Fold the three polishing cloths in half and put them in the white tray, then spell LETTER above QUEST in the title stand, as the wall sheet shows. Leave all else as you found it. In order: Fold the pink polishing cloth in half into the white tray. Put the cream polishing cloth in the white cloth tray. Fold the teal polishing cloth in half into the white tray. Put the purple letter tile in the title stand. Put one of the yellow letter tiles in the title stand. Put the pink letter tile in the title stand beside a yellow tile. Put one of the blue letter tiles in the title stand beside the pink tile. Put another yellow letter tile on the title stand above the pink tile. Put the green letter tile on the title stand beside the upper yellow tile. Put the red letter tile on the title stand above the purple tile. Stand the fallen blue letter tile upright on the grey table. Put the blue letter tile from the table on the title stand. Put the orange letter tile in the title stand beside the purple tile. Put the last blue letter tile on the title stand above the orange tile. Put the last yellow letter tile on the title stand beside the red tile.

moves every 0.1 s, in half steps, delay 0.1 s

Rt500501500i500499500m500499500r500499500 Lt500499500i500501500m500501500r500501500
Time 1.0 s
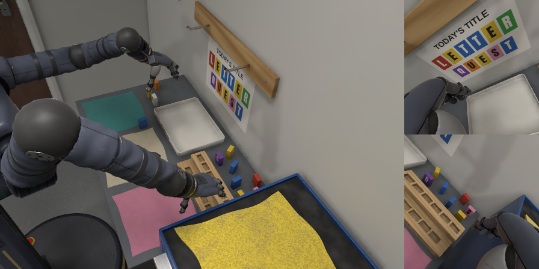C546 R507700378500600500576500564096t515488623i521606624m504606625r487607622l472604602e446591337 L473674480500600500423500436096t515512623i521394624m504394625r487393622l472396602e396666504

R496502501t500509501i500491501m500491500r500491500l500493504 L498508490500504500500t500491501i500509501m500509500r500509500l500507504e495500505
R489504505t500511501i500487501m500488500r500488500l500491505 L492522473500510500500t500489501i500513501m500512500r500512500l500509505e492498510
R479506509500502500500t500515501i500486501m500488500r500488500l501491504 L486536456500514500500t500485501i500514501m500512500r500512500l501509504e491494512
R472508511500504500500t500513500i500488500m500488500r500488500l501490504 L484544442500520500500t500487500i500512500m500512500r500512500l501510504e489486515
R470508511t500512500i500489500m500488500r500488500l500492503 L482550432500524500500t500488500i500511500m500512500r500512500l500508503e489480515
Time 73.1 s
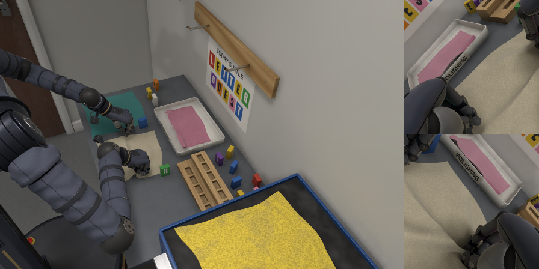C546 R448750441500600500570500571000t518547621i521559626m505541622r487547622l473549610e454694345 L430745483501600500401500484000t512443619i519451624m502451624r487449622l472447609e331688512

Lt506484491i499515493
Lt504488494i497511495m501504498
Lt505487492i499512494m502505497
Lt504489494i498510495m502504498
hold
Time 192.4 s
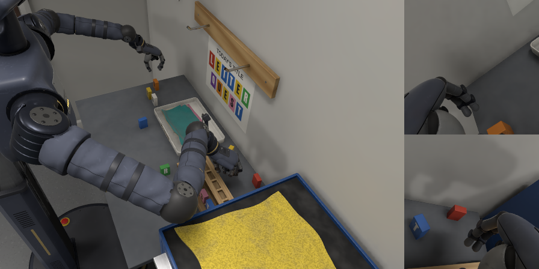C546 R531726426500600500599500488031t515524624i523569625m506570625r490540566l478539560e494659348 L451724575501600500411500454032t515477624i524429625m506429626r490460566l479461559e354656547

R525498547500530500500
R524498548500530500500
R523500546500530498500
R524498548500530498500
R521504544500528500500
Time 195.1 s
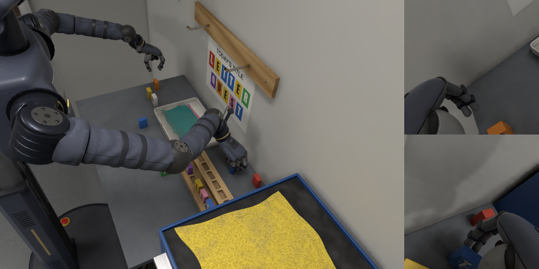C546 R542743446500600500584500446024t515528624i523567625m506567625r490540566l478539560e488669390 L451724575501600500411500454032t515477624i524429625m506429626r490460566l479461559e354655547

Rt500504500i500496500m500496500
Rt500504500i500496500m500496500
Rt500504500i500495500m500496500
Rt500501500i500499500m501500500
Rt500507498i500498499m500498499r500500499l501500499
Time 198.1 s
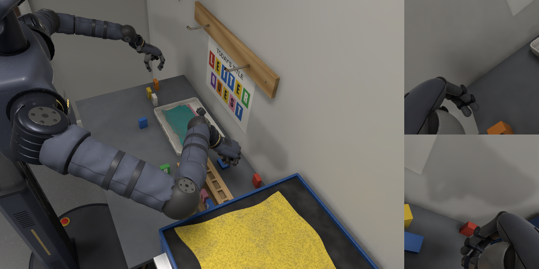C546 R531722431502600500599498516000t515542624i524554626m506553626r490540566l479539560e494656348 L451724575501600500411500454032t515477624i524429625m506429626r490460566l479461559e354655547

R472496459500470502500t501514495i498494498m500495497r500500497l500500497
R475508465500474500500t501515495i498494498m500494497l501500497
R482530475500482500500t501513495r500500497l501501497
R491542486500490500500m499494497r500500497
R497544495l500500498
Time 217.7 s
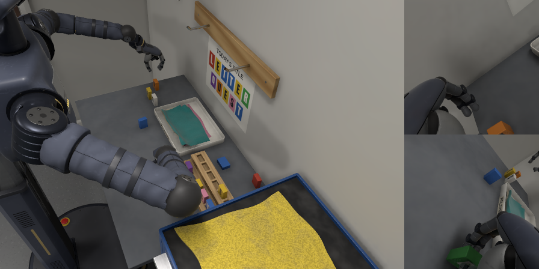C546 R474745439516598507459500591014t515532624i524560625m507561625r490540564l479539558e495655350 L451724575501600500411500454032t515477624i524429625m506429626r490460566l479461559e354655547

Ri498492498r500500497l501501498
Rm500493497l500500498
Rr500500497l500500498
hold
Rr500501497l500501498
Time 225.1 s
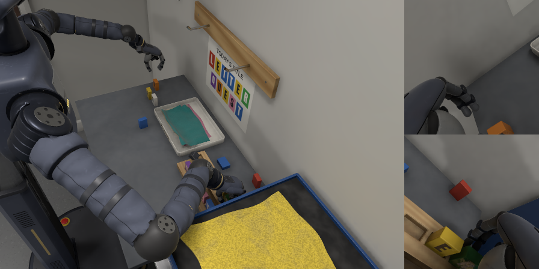C546 R534737401508599485591499542031t515524624i524570626m507570625r490540562l479539556e484658327 L451724575501600500411500454032t515477624i524429625m506429626r490460566l479461559e354655547

R500496500r500500502l500500503
R500486500r500500502
R502476500r500500502
R502468500
R500462500
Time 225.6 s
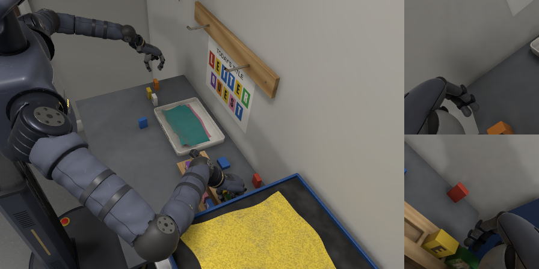C546 R534733401508599485591499542031t515524624i524570626m507570625r490540565l478539559e484657326 L451724575501600500411500454032t515477624i524429625m506429626r490460566l479461559e354655547

R498460500
R498466500
R500474502e506484499
R500486502
R500494500
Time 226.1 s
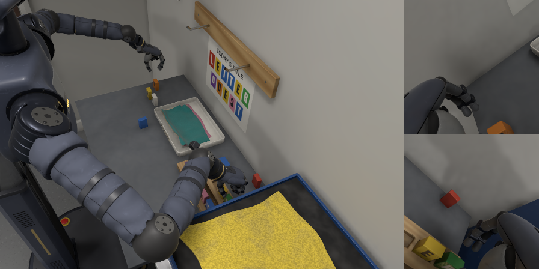C546 R534724402509599485591498542031t515524624i524570626m507570625r490540566l478539559e485652324 L451724575501600500411500454032t515477624i524429625m506429626r490460566l479461559e354656547

hold
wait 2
Rt500499500i500502500m500499500
Rt500492502i499511502m499492496
Rt500479502i496523502m498481479
Rt500470499i494529499m499475460
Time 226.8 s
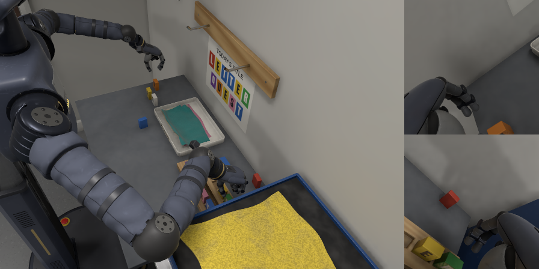C546 R534724402508599485591499542037t515519626i523577627m506565623r490540566l478539559e485652324 L451724575501600500411500454032t515477624i524429625m506429626r490460566l479461559e354656547

Rt500473497i494524496m501483458
Ri495513496m501495475
Rt500492498m501499490
Rm500500495
hold
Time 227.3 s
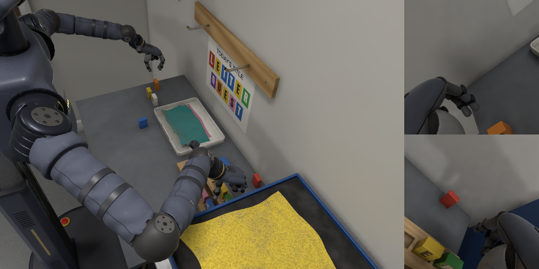C546 R534724402508599485591499542071t515488623i515604624m506544578r490540566l478539559e485652324 L451724575501600500411500454032t515477624i524429625m506429626r490460566l479461559e354656547

Rm500500497
R500500502500504500500t500508501i500492501
R503500505504510499500t500511501i500488501
R506500509507516496500t500514501i500488501
R509500512509524496500t500513500
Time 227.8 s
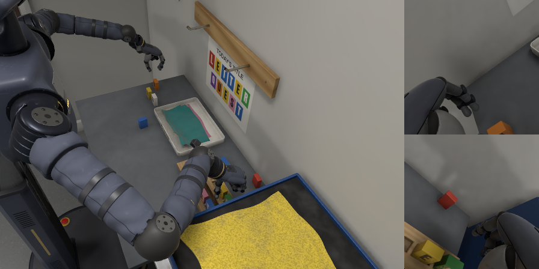C546 R534724402508599487593497537057t515497624i515594627m506544574r490540566l478539559e485652325 L451724575501600500411500454032t515477624i524429625m506429626r490460566l479461559e354656547

R509498514511528495500t500512500i500492499
R509496514513528495500t500513500i500491499
R508496517513528495500t500506500i500490500
R508496517511530495500t500504500i500495500
R508498517511530495500t500503500i500496500
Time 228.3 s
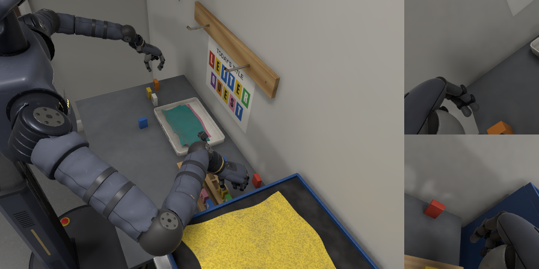C546 R537723407510599496599490510034t515513624i515581625m506544574r490540566l478539559e486657329 L451724575501600500411500454032t515477624i524429625m506429626r490460566l479461559e354656547

R508500517511528495500
R508500517511528495500t500506499i500492499m500500499
R510498516513530495500t500501500i500499500m500500501e507512529
R508498517513528495500t500507499i500493499m500500499r500500499
R508498517511528493500t500498501i500503501m500500501r500500501
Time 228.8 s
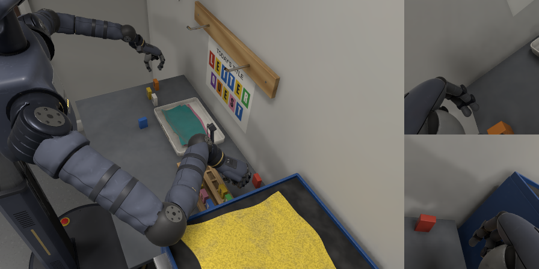C546 R540722412515599504597486481027t515517624i515575625m506543574r490540566l478539559e488662337 L451724575501600500411501454032t515477624i524429625m506429626r490460566l479461559e354655547

R508500517511528495500
R508498517511528495500r500500501
R506498517511530495500
R507498519513530495500
R507498519511528495500
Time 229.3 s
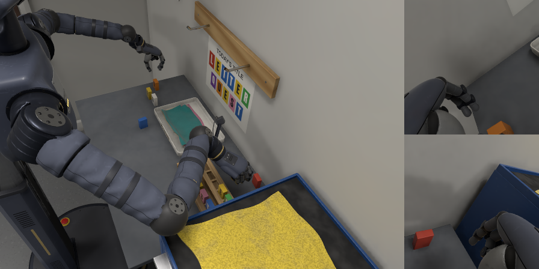C546 R542722417521597511587486453029t515516625i515577626m506543575r490540566l478539559e488667345 L451724575501600500411500454032t515477624i524429625m506429626r490460566l479461559e354655547

R507498519511528495500
R508500519511528495500e504510536
R510502518511528495500
R516504517513530495500
R526510516513530495500
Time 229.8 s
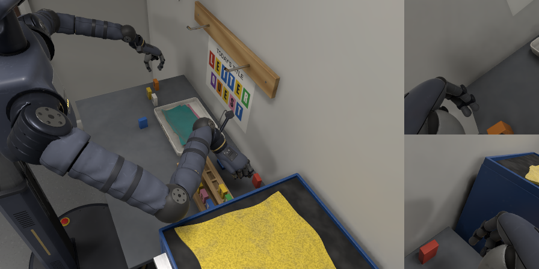C546 R545722422529594515570489430030t515516625i515577626m506543575r490540566l478539559e489671355 L451724575501600500411500454032t515477624i524429625m506429626r490460566l479461559e354655547

R538512520511528493500
R542514521511528493500
R544514521513528495500
R542514521513528495500
R537518518511526495500
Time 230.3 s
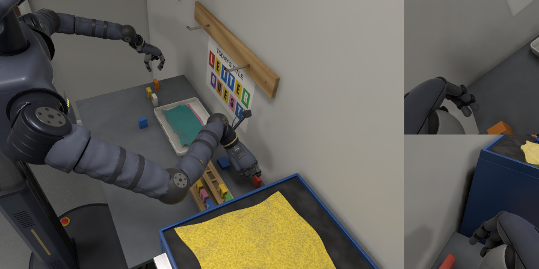C546 R556726428538591516547496412030t515516625i515577626m506543575r490540566l478539559e488674370 L451724575501600500411500454032t515477624i524429625m506429626r490460566l479461559e354655547

R531530517507520496500
R519534512505512497500
R507532503
R499524496500502500500e497500507
hold
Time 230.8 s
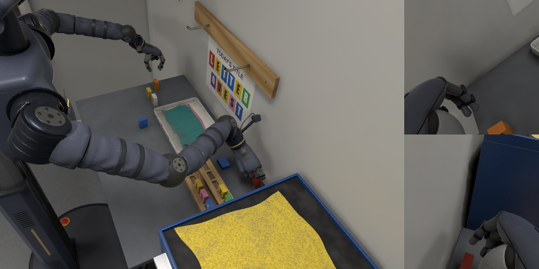C546 R562734431542589516535500406030t515516625i515577626m506543575r490540566l478539559e486675383 L451724575501600500411500454032t515477624i524429625m506429626r490460566l479461559e354655547

R500502500
hold
hold
R500506500
R500514498
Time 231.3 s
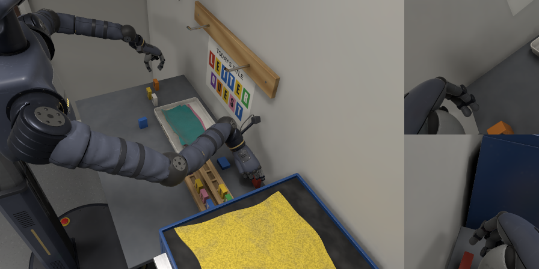C546 R562735431542589516535500406030t515516625i515577626m506543575r490540566l478539559e486674384 L451724575501600500411500454032t515477624i524429625m506429626r490460566l479461559e354655547

R500520498
R501524498
R502526500
R500526498500502500500
R498520500
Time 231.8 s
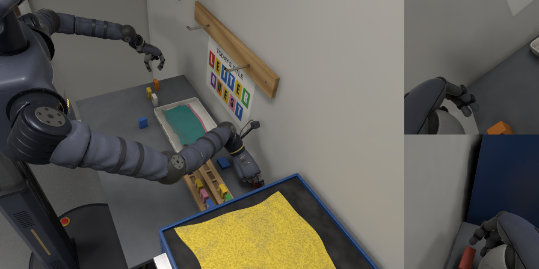C546 R562742430542589515534500406030t515516625i515577626m506543575r490540566l478539559e484676388 L451724575501600500411500454032t515477624i524429625m506429626r490460566l479461559e354655547

R500514500
R500508498
hold
hold
hold
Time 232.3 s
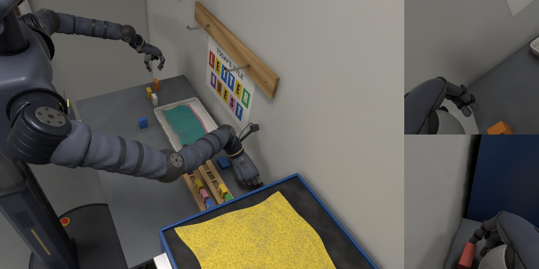C546 R562744430543589515534500406030t515516625i515577626m506543575r490540566l478539559e484677389 L451724575501600500411500454032t515477624i524429625m506429626r490460566l479461559e354655547

Rt500507500i500494500
hold
Rt500507499i500494499
Rt500506499i500493499
Rt500502500
Rt500504499m500500499r500500499
Rt501510498i501491498m500500497r500500497l500500498
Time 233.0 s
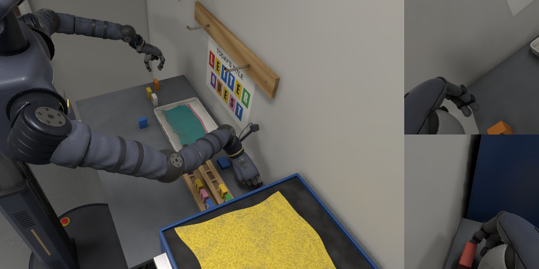C546 R562744430543589515534500406020t515523625i515571625m506543575r490540566l478539559e484677389 L451724575501600500411500454032t515477624i524429625m506429626r490460566l479461559e354655547

Rt502516496i502487497l501500497
Rt501515497m500500497r500500497
Ri501486497m500500497r500500497l501501498
Rm500500497r500500497l501500498
Rm500500497r500500497l500500498
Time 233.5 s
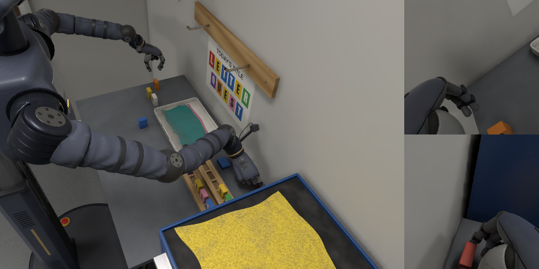C546 R562744430543589515534500406018t515524624i516570625m506544571r490540562l479540556e484677389 L451724575501600500411500454032t515477624i524429625m506429626r490460566l479461559e354655547

hold
Rm500500497r500501497l500500498
hold
Rm500500497r500501498l500501498
hold
R500498500m500501498r500501499l500501499
R500492500
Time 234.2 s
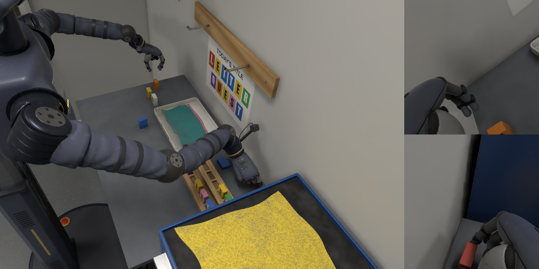C546 R562744430543589515534500406018t515524624i514570625m506544565r490541558l478541552e484677389 L451724575501600500411500454032t515477624i524429625m506429626r490460566l479461559e354655547

R502486500
R500484500i503485496m500501499r499501499l500501499
R500476500500498500500
R501468498500496500500
R502458500500490500500
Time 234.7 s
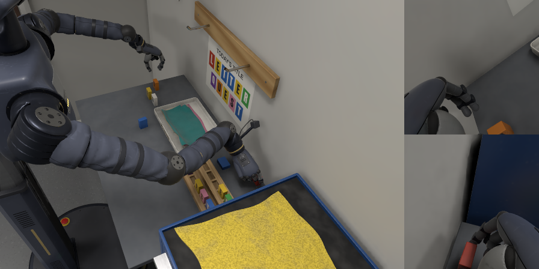C546 R562739430542589516535500406019t515524624i516569625m506545563r490542556l478542551e485676386 L451724575501600500411500454032t515477624i524429625m506429626r490460566l479461559e354655547

R500450500500480500500
R495452503500474500500e515488441
R490468502500470500500e513490443
R488480503500468500500e506494447
R483488506500470500500e501498452
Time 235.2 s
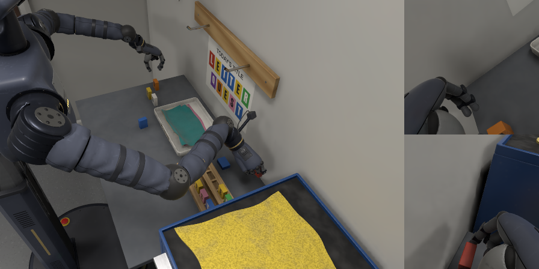C546 R561728431538589524555499416019t515524624i516569625m506545563r490542556l478542551e488674373 L451724575501600500411500454032t515477624i524429625m506429626r490460566l479461559e354656547

R481490508502470500500
R482492510500470500500
R483492508500470500500
R481492507500468502500
R481492507500468502500
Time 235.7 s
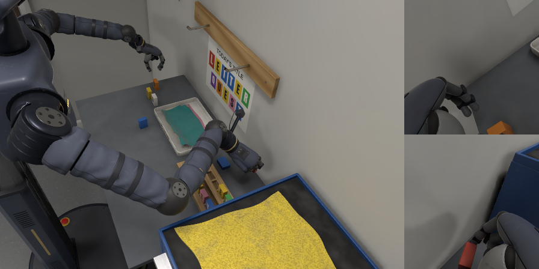C546 R555725434529589534577500436019t515524624i516569625m506545563r490542556l478542551e489673362 L451724575501600500411500454032t515477624i524429625m506429626r490460566l479461559e354655547

R483490508502470500500
R483490506502470500500e502486467
R483492506500470500500e502482467
R483492506500470500500
R483490506500468500500
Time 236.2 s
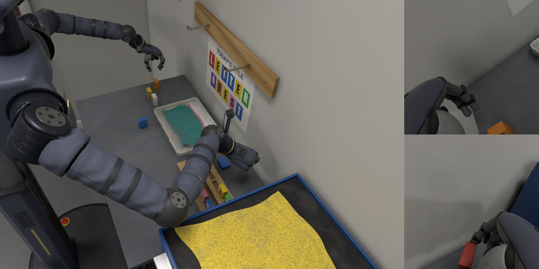C546 R550723436518589542592500461019t515524624i516569625m506545563r490542556l478542551e489670352 L451724575501600500411500454032t515477624i524429625m506429626r490460566l479461559e354655547

R483490508500468500500
R483494508500470500500
R481496508500470500500
R482498510500470502500
R482498510500470502500
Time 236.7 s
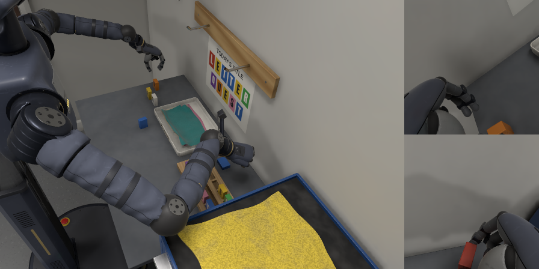C546 R544721439505589545599500490019t515524624i516569625m506545563r490542556l478542551e488667345 L451724575501600500411500454032t515477624i524429625m506429626r490460566l479461559e354655547

R482498512502470500500
R484498512502470500500e506480488
R484500510500470500500
R481500508500468500500
R479500509500468500500
